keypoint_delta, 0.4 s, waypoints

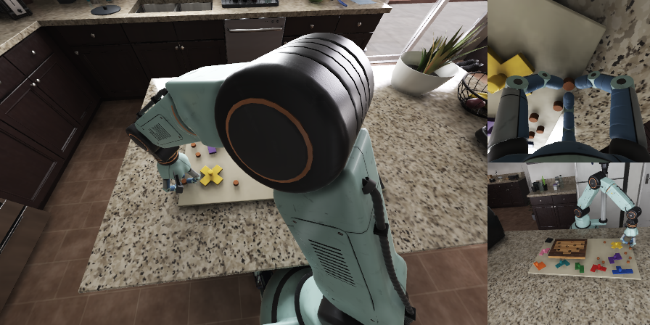R -210 534 265, 0 100 0, -100 0 9, 22, tips 0 -18 132, 17 10 133, -17 10 133. Base. Camera 554, 0 84 54, 100 0 0

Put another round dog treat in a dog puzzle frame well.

R500500500488500501512500499t500504500i494496500m506497500 B500500500
